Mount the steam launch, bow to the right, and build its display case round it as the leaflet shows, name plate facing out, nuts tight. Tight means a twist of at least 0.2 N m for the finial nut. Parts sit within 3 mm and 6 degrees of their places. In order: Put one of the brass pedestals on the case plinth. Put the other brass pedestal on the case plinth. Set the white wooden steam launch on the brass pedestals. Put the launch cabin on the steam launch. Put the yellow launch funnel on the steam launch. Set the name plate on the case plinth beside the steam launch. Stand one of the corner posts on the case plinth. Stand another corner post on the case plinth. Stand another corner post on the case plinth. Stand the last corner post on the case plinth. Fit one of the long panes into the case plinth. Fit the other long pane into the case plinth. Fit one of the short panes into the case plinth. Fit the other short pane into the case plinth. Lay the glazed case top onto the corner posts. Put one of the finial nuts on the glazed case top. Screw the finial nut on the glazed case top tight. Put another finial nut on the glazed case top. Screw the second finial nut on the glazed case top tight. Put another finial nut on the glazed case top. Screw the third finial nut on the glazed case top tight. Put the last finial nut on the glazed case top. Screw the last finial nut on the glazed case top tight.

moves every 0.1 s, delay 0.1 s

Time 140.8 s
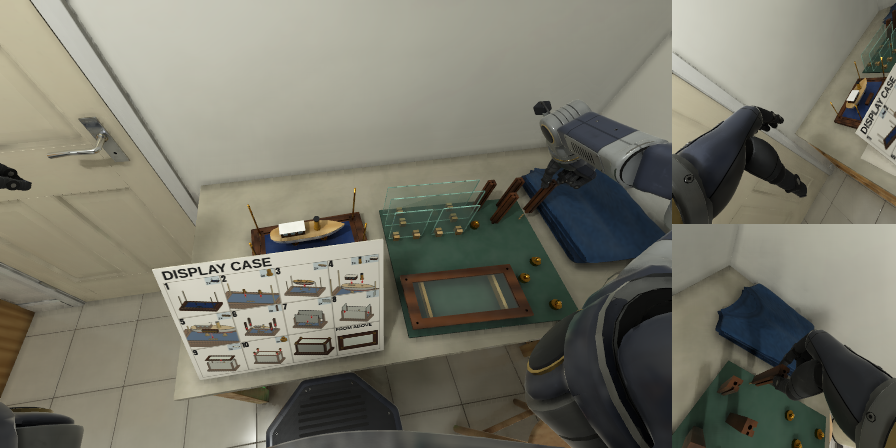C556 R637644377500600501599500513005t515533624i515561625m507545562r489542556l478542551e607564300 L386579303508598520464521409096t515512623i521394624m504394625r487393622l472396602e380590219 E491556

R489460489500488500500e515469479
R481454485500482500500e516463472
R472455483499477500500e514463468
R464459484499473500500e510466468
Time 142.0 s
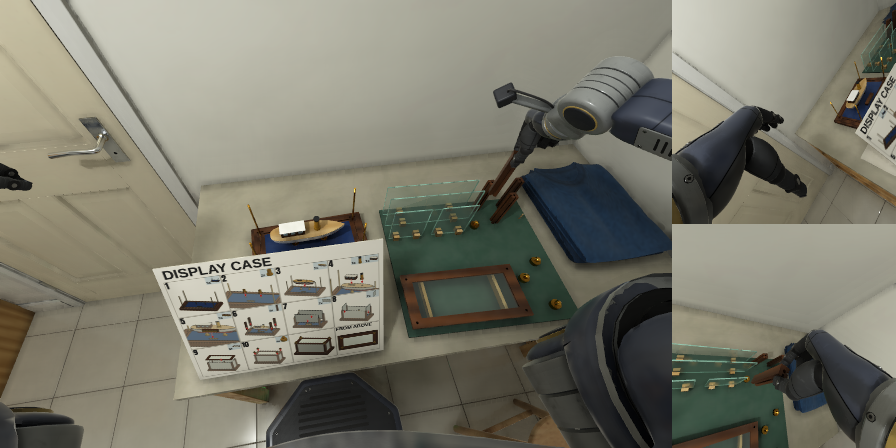C556 R587605361503600501534498594005t515533624i515561625m507545562r489542556l478542551e620540271 L386580304508598520464521409096t515512623i521394624m504394625r487393622l472396602e380590219 E491556

R442495488500471500500
R443497487500472500500
R443498487500473500500e495501517
R443498487500473501500e493502521
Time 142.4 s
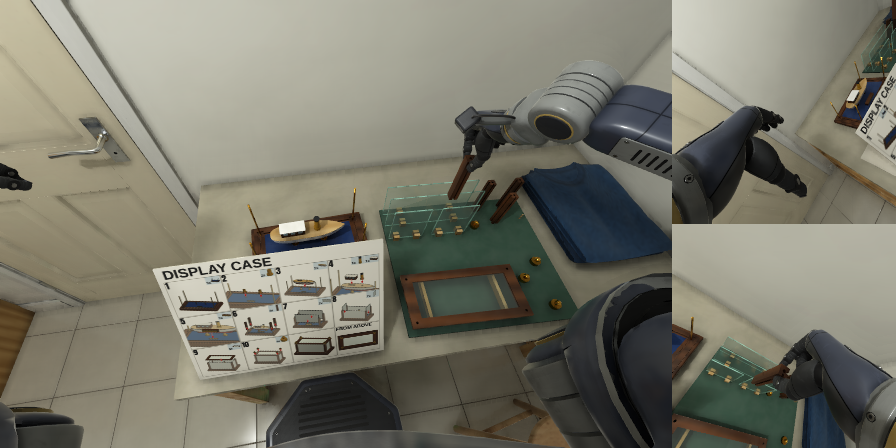C556 R561604355504600503491498600005t515533624i515561625m507545562r489542556l478542551e620544274 L386580304508598520464521409096t515512623i521394624m504394625r487393622l472396602e380590219 E491556

R443499487500473501500e491505525
R443500487500473501500e488505529
R443501488499473501500e486505532
R443501487499473500500e481506536
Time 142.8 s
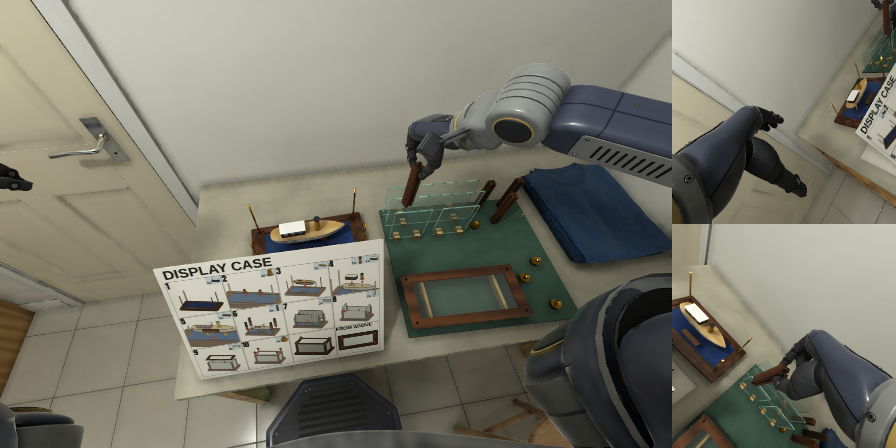C556 R535604350502600504451498587005t515533624i515561625m507545562r489542556l478542551e616545285 L386580304508598520464521409096t515512623i521394624m504394625r487393622l472396602e380591219 E491556

R443502487500474500500e478507537
R443502486500474501500e474508537
R444503486499475501500e470511537
R444503486499475500500e465510537
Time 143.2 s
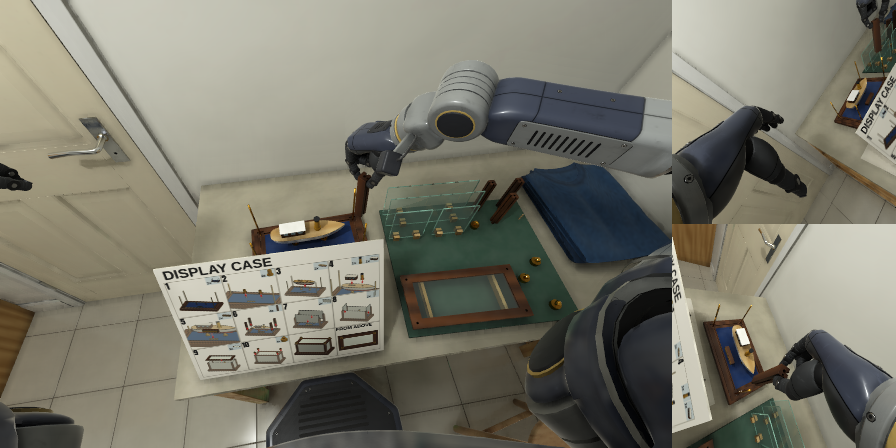C556 R512605345501600503423499564005t515533624i515561625m507545562r489542556l478542551e606548301 L386580304508598520464521409096t515512623i521394624m504394625r487393622l472396602e380591219 E491556

R444503486499475500500e459511536
R444503487499476500500e456512533
R444504487499476500500e451513530
R444504486499476500500e448516526
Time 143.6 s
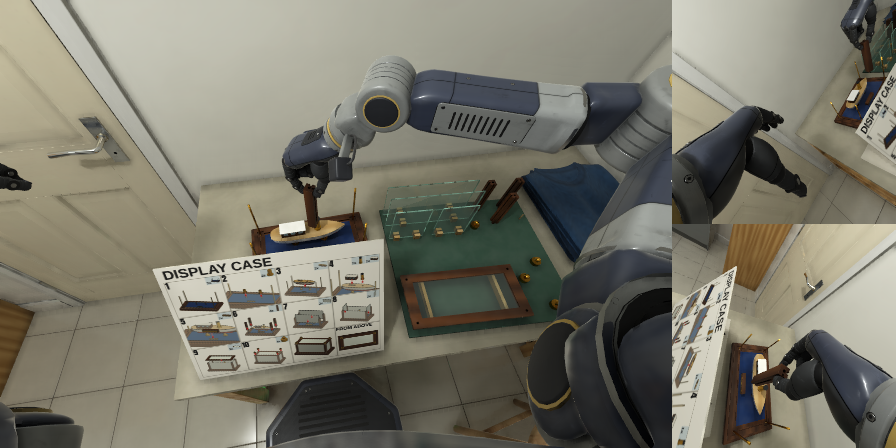C556 R487606339501600502405500530005t515533624i515561625m507545562r489542556l478542551e588552317 L386580304508598520464521409096t515512623i521394624m504394625r487393622l472396602e380590219 E491556

R445505487499477500500e445517522
R447505488500478500500e443513516
R455506491500481500500e449511510
R467509494500486500500
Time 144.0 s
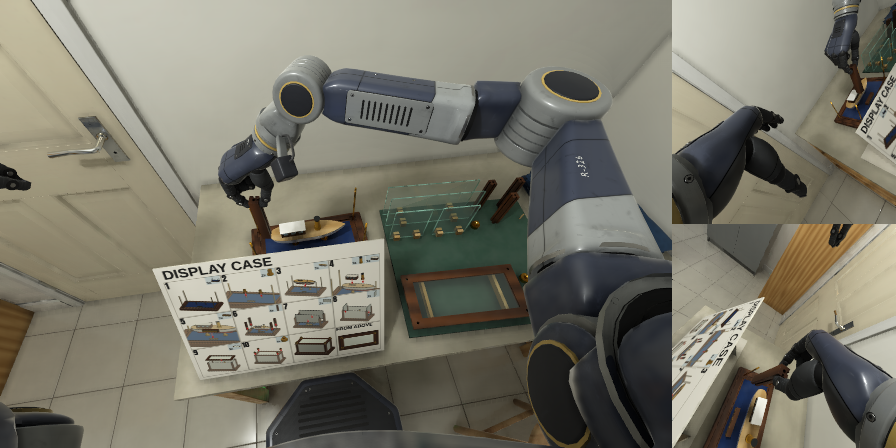C556 R462608334502600500400502494005t515533624i515561625m507545562r489542556l478542551e563558327 L386579303508598520464521409096t515512623i521394624m504394625r487393622l472396602e381590219 E491556

R480509496500491501500
R493508498500496501500
R500505499
hold
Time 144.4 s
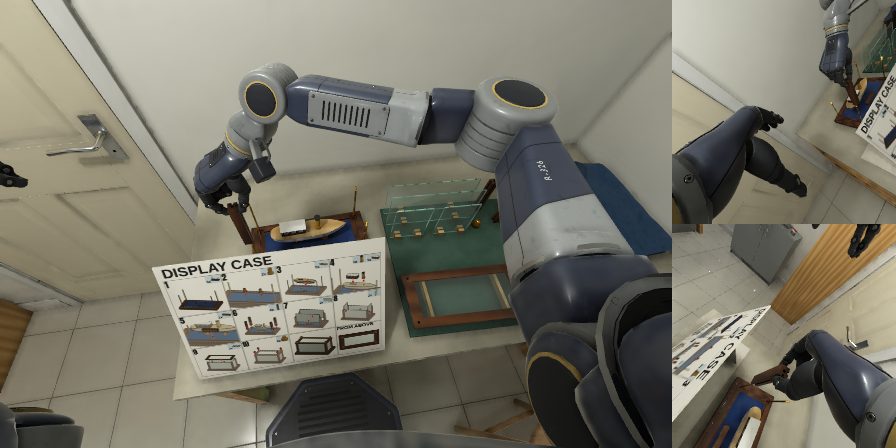C556 R451612332502600500402502479005t515533624i515561625m507545562r489542556l478542551e552561328 L386578303508598520464521409096t515512623i521394624m504394625r487393622l472396602e380589219 E491556

R501500499
Rt500509497r500501500
hold
hold
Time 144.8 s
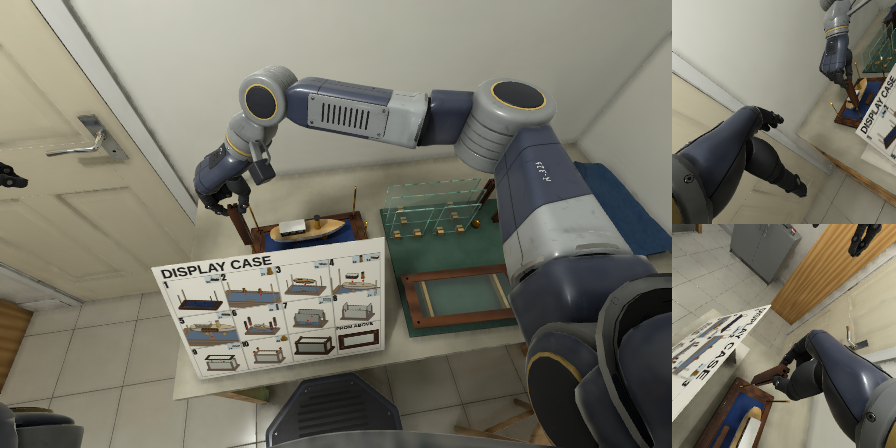C556 R451612332502600500402502479005t515533624i515561625m507545562r490543556l478542551e552562328 L386578303508598520464521409096t515512623i521394624m504394625r487393622l472396602e380589219 E491556

hold
R503498499
R503498499
hold
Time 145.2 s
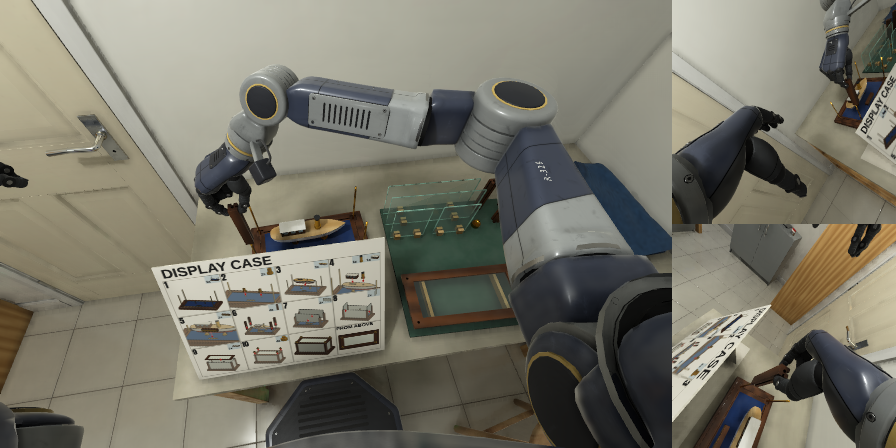C556 R451612332502600500402502479005t515533624i515561625m507545562r490543556l478542551e552562328 L386578303508598520464521409096t515512623i521394624m504394625r487393622l472396602e380589219 E491556

hold
R501500499
R501501500
R501502501500500501500
R501502501
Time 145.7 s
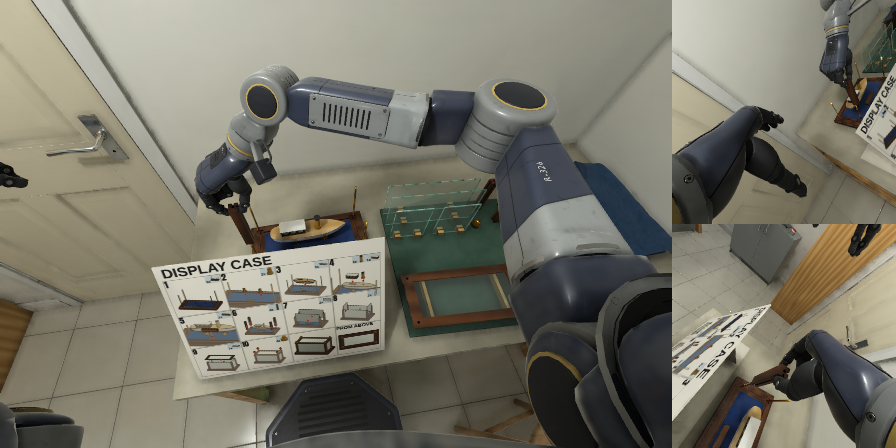C556 R451612332501600500402501479005t515533624i515561625m507545562r490543556l478542551e552562328 L386578303508598520464521409096t515512623i521394624m504394625r487393622l472396602e380589219 E491556

R501502500500501501500
R501502500500501501500
R502502500
hold
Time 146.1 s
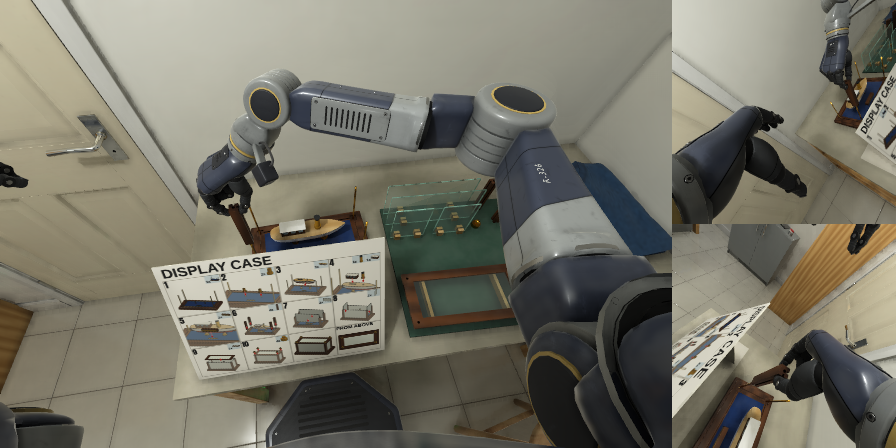C556 R451614333500600500402500480005t515533624i515561625m507545562r490543556l478542551e552563328 L386578303508598520464521409096t515512623i521394624m504394625r487393622l472396602e380589219 E491556

hold
hold
R500499498
hold
hold
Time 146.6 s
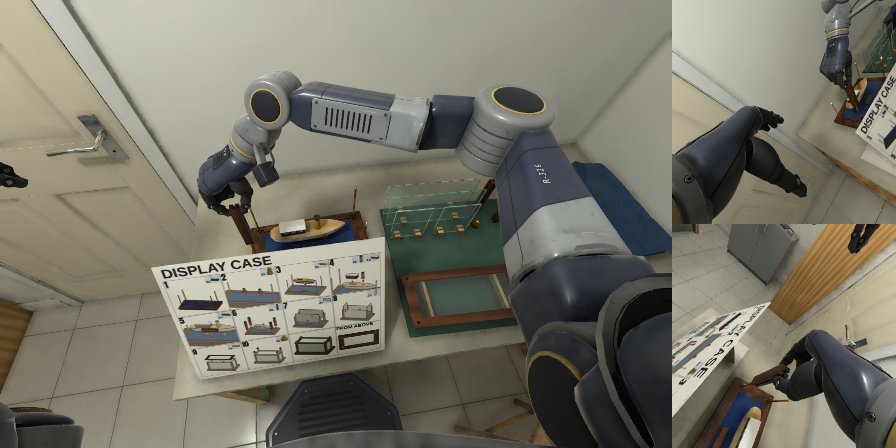C556 R451614333500600500402500480005t515533624i515561625m507545562r490543556l478542551e552564328 L386578303508598520464521409096t515512623i521394624m504394625r487393622l472396602e380589219 E491556

hold
R501502499
R501504499
R502504499
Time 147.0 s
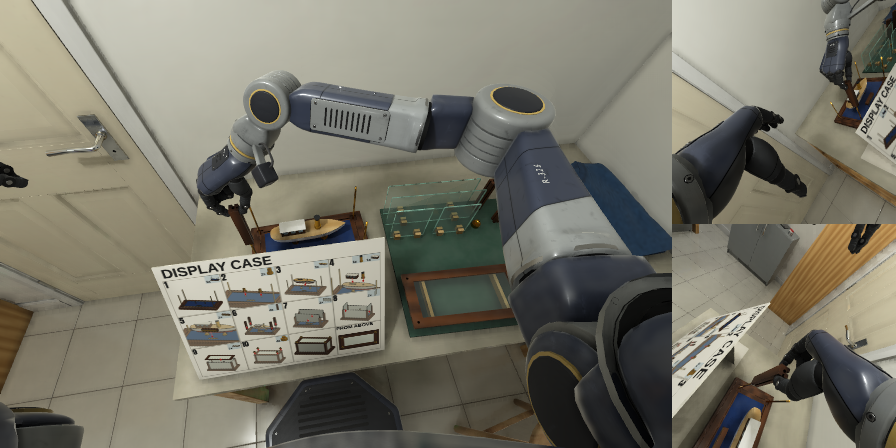C556 R451614333500600500402500480005t515533624i515561625m507545562r490543556l478542551e552564328 L386578303508598520464521409096t515512623i521394624m504394625r487393622l472396602e380589219 E491556

R502503499
R500503498
R499503498
R499502498
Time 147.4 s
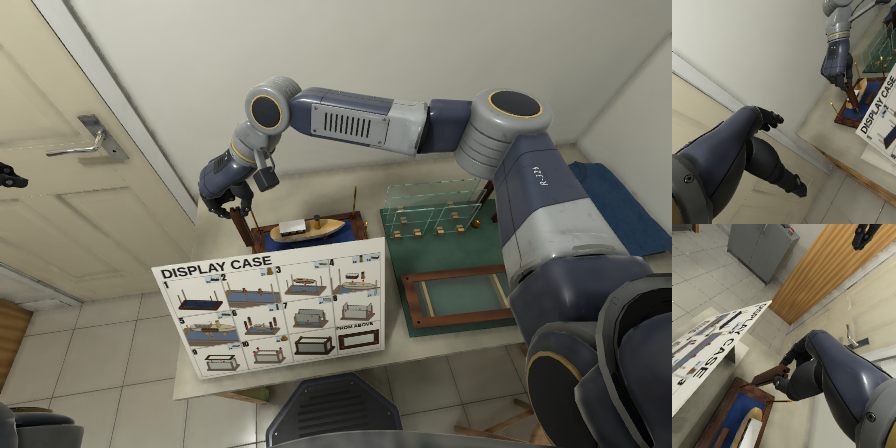C556 R451616333500600500402500480005t515533624i515561625m507545562r490543556l478542551e552565327 L386578303508598520464521409096t515512623i521394624m504394625r487393622l472396602e380589219 E491556

R499502498
R499503499
R499503499
R500503499
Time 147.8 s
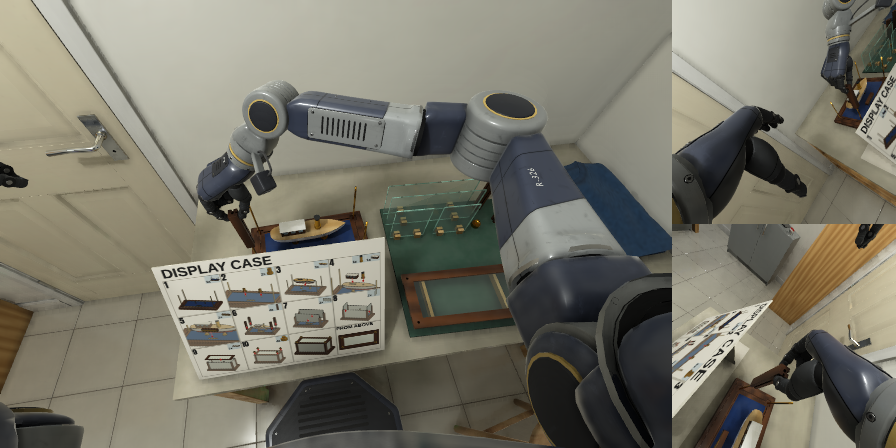C556 R450617332500600500402500480005t515533624i515561625m507545562r490543556l478542551e551566327 L386578303508598520464521409096t515512623i521394624m504394625r487393622l472396602e380589219 E491556

R501503499
R503503499
R504503499
hold
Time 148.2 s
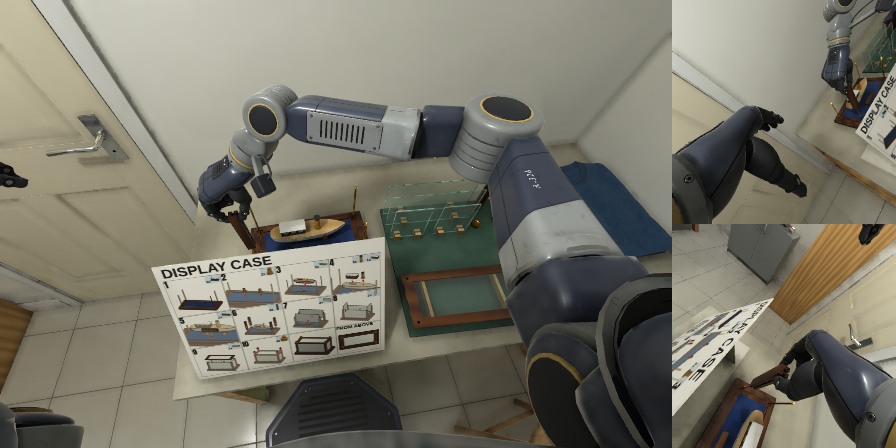C556 R450619333500600500402500480005t515533624i515561625m507545562r490543556l478542551e551567327 L386578303508598520464521409096t515512623i521394624m504394625r487393622l472396602e380589219 E491556

R502500499
hold
hold
R501504499500500501500t502508498i501492498m500500501
R502509499t502507498i501493498r500500501l501500501
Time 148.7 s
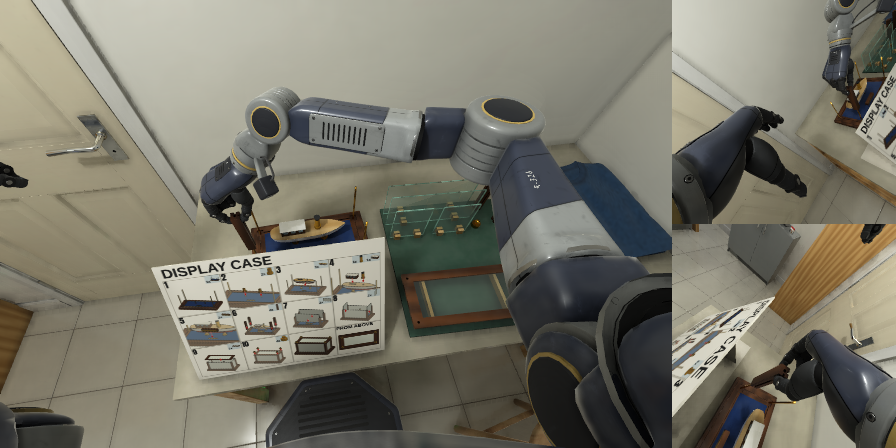C556 R450620333500600500402500480005t515533624i515561625m507545562r490543556l478542551e552567327 L386578303508598520464521409096t515512623i521394624m504394625r487393622l472396602e380589219 E491556

R503517500500501501500e501508499
R502525500500501501500t501506498m500499501r500499501l501499501e501512498
R502531500i501494499m500499502r500499501e499517497
R502534499500500502500l500499501e501522495
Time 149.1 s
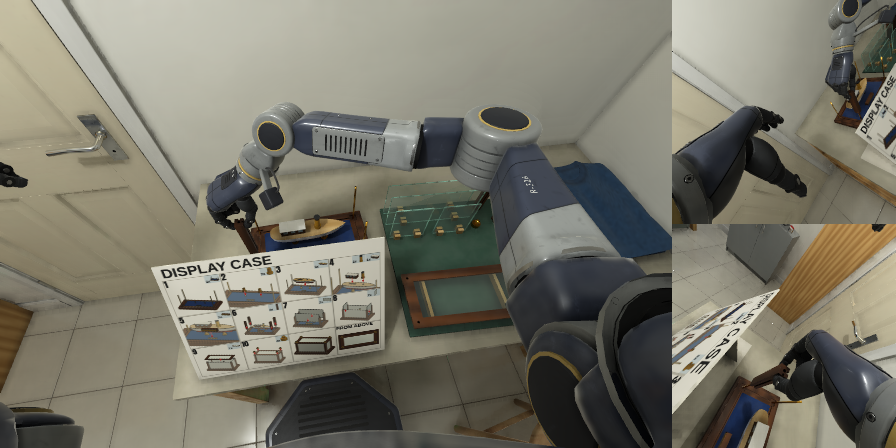C556 R450627333499600500402499481005t516533624i515561625m507545563r490543557l478542552e552571327 L386578304508598520464521409096t515512623i521394624m504394625r487393622l472396602e380589219 E491556

R502534499t500507499r500500501e500520495
R502531500500501501500t500507499m500500501
R502525499500501501500l501500501
R502519499
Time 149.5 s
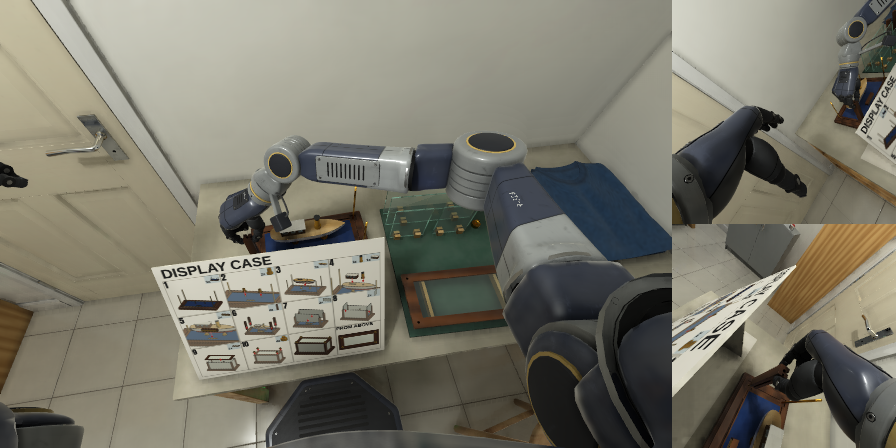C556 R451642333497600499402497481005t515533624i516561626m507544565r490542558l478541552e552580325 L386578303508598520464521409096t515512623i521394624m504394625r487393622l472396602e380589219 E491556

R502511499500500501500m500500501
R501506499
R501502500500496500500
R501500500500492500500
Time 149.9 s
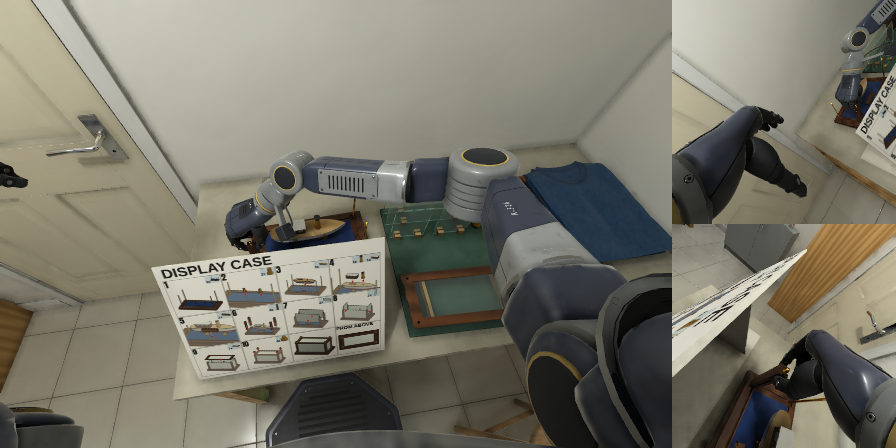C556 R451649333496600499402496482005t515533624i516562626m507544566r490542558l479541553e552584323 L386578303508598520464521409096t515512623i521394624m504394625r487393622l472396602e380589219 E491556

R501500499500491500500
R501501499500493500500
R501501499500503500500
R501501499501513500500e508494502
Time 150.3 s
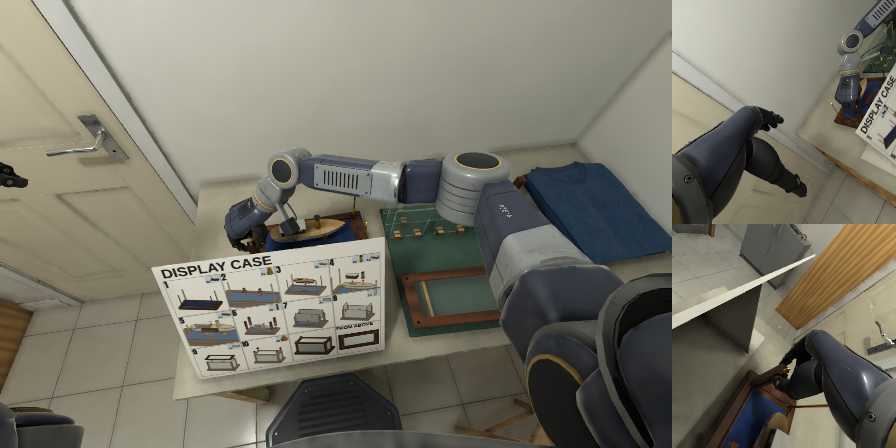C556 R451649333496600498405496470005t515533624i516562626m507544566r490542558l479541553e550586323 L386578304508598520464521409096t515512623i521394624m504394625r487393622l472396602e380589219 E491556

R501501499501517500500
R501500499500516500500
R501500499500503500500
R501500499500489500500e494503499
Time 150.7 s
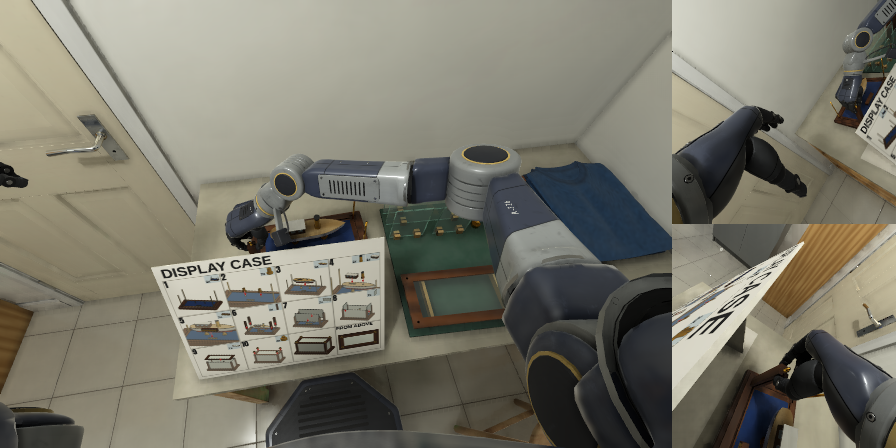C556 R451649333497600500400497491005t514533624i516562626m507544566r490542558l479541553e553583324 L386578304508598520464521409096t515512623i521394624m504394625r487393622l472396602e380589220 E491556

R501500499500484500500
R501500499500485501500
R501500499500497501500
R501500499500511500500
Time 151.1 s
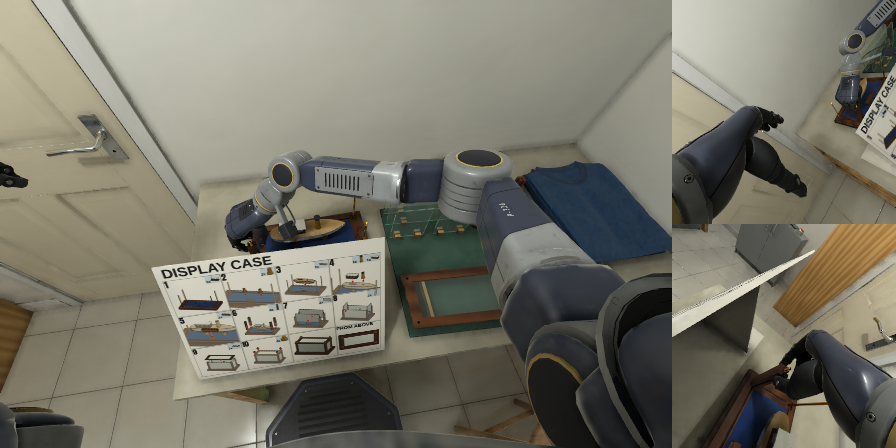C556 R451650333497600499403497475005t515533624i516562626m507544566r490542558l479541553e550585323 L386578304508598520464521409096t515512623i521394624m504394625r487393622l472396602e380589219 E491556

R501500499500517500500e507491503
R501500499500516500500
R501500499500503500500
R501501499500490500500
